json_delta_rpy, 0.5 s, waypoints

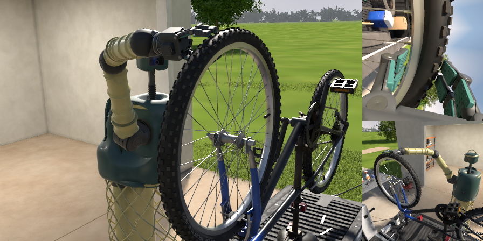R 889 -712 974, 100 -1 -1, 0 -30 95, 61. Camera 1441 -1568 1037, -59 77 -25, 80 60 -2

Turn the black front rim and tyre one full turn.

{"arm": {"position": {"x": 1.6, "y": 82.9, "z": 15.2}, "rotation": {"roll": -15.6, "pitch": 0.0, "yaw": 0.5}, "grip": 0.50}}
